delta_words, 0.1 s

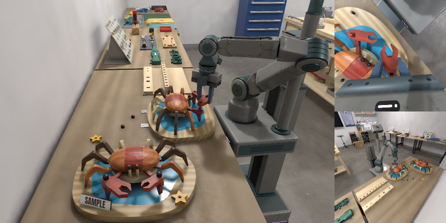R 157 479 931, 0 100 0, 83 0 -56, 38. Base. Camera 593, 0 50 86, 100 0 0

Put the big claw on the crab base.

R down 2 close 10 B500500500
